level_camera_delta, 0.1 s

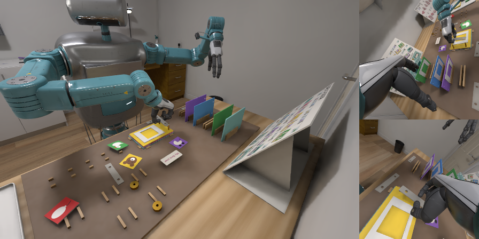R -60 364 579, -11 99 9, 79 3 62, 7, tips 18 31 107, 18 61 108, 6 45 62. L 165 200 790, 0 100 0, -9 0 100, 96, tips 15 12 123, 21 -106 124, 4 -106 125. Base. Camera 1230, 2 52 86, 100 -4 0

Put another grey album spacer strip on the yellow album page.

R508505524502485500493t500505497i501494497m500500500 L500500500 B500500500
